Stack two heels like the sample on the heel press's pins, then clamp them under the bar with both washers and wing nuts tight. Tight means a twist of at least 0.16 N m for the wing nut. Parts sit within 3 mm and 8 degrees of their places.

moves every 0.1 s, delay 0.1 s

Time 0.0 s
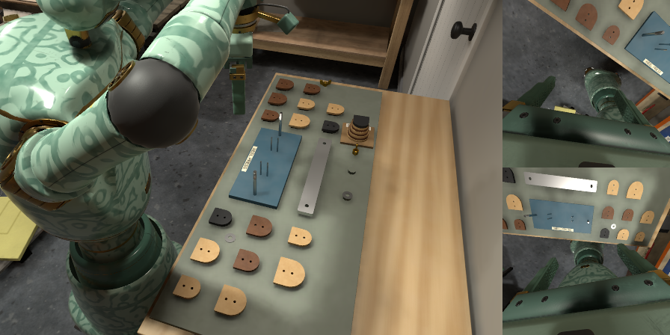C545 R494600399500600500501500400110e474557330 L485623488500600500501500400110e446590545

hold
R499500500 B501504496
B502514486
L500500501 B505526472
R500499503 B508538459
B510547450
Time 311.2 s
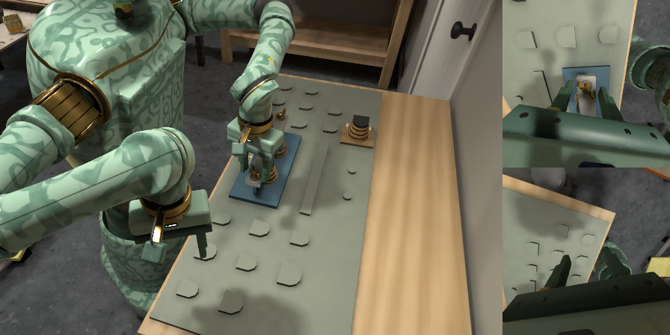C545 R471636333500600500402500480059e403597313 L501650395500600499413501549047e512587467

L500499501500450500500
L499499501500459500500
L499499500500471500500
L500499500500484500500
hold
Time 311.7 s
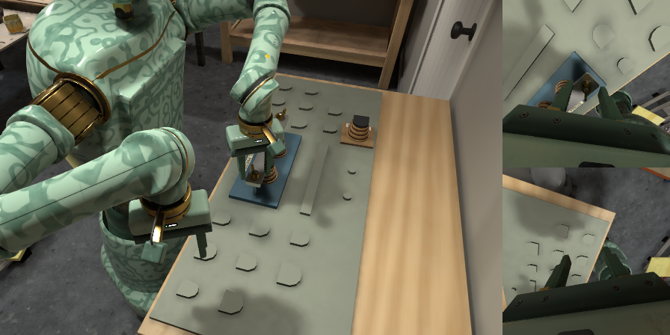C545 R471636333500600500402500480059e403597314 L501650395500600500404500471047e508579466

hold
L500500500500501500461
hold
hold
L500499501
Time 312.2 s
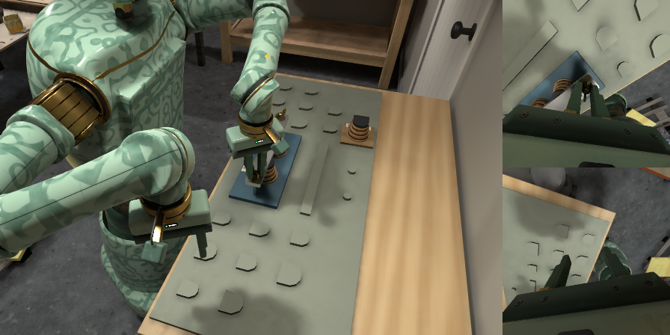C545 R471636333500600500402500480059e403597314 L501650394500600500406500466015e508578465

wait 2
L500499501500507500500
L500499501500515500500
L500499501500523500500
L500500501500530500500
L500500501500533500500
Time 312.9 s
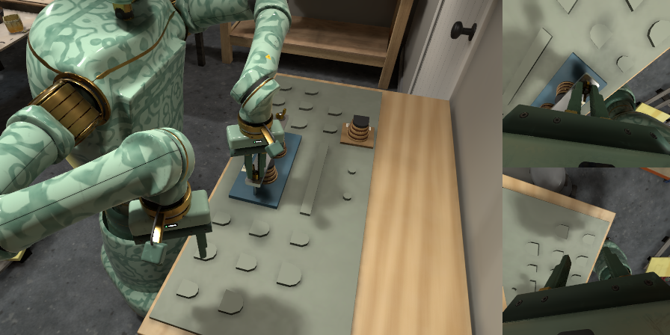C545 R471636333500600500402500480059e403597313 L501650394500600500402500481015e509581466

L500500501500533500500e505511502
L500500501500533500500e504510501
L500500500500534500500e504511501
L500499500499534500500
L500499501499533499500
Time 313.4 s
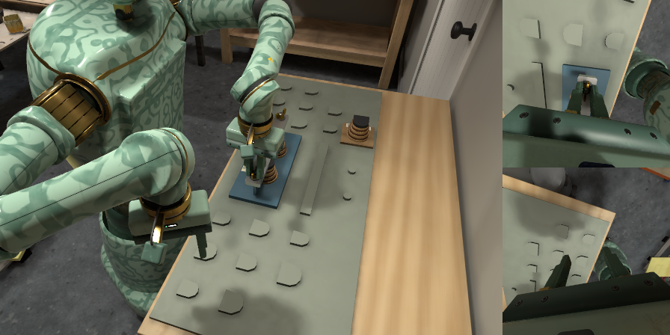C545 R471636333500600500402500480059e403597313 L501650395500600500411500546015e512587466

L500499501500533499500
L500499501500533499500
L500499500500533500500
L500499500500533500500
L500499500500534500500
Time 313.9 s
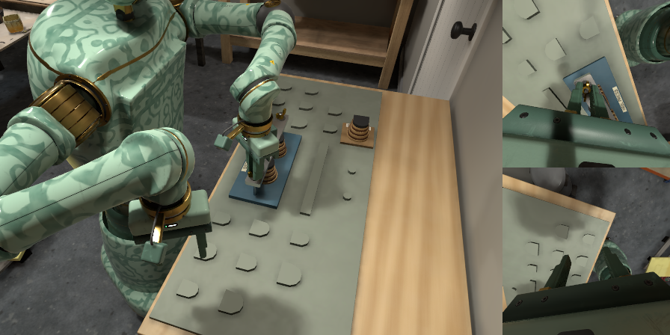C545 R471636333500600500402500480059e403597313 L501650395500600500455500589015e514594467

L500499500499534500500
L500500500499533500500
L499500500499533499500
L499500500500533499500
L499500500500533500500
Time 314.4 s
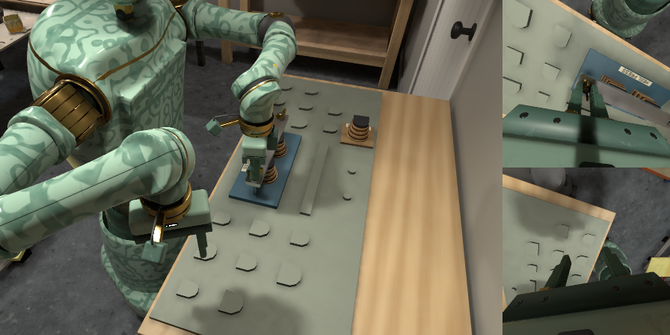C545 R471636333500600500402500480059e403597313 L501650395500600499516501599014e515601466

L499500500500533500500
L499500500500533500500
L499500501500534500500
L499500501500534500500
L499500501500533500500
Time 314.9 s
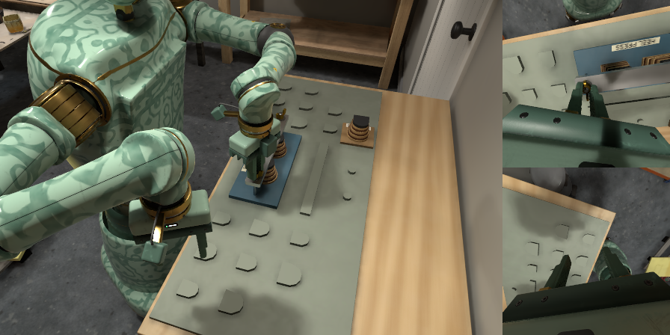C545 R471636333500600500402500480059e403597313 L501650395500600500570500571014e514607465

L499500501500533500500
L499500501500533500500
L499500501500532500500
L500500501500527500500
L500500501500519500500
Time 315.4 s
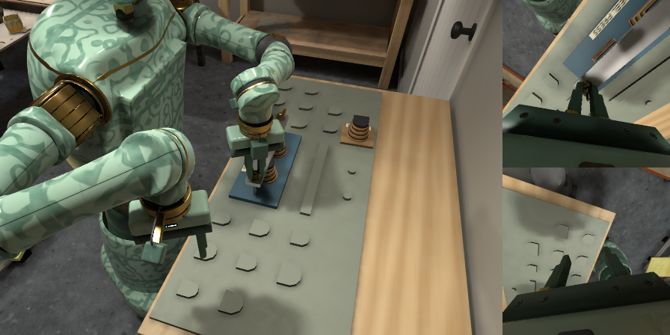C545 R471636333500600500402500480059e403597313 L502650395500600500598500517014e513613464

L500500501500510500500
hold
hold
L500500501500500500533
hold
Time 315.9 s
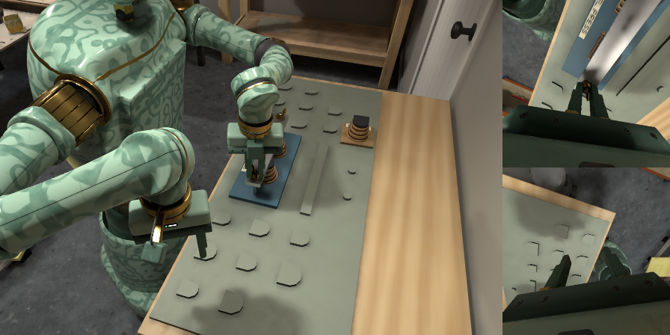C545 R471636333500600500402500480059e403597313 L502650395500600500600500499014e513615464

hold
hold
L499499501500498500500
L499499501500489500500
L499499500500477500500
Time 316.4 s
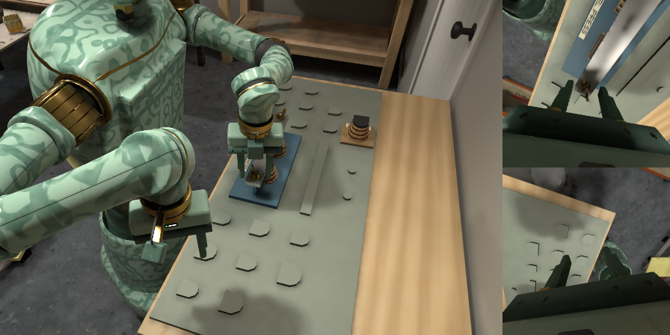C545 R471636333500600500402500480059e403597313 L502650396500600500600500500047e513615464

L500499500500464500500e502490503
L500500500500454500500e502487504
L499499500500449500500e503483504
L499499500500448501500e502481504
L500499500499448501500e502481504
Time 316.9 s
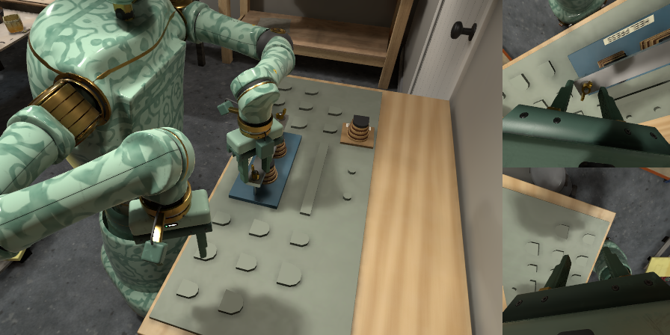C545 R471636333500600500402500480059e403597313 L501650396500600500577500563047e514608465

L500499501500448500500e501480503
L499500501500448500500
L500499500500448500500
L499498501500448501500
L499498501500448501500
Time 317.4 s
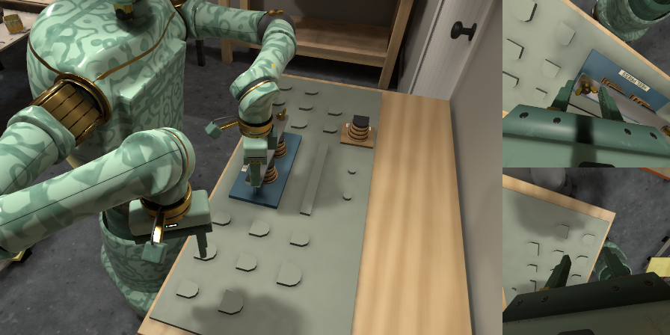C545 R471636333500600500402500480059e403597313 L501651395500600499491501600047e514598467

L500499501500449500500
L500500500500449500500
L499499500500448501500
L499499501500448501500
L500499501500448500500
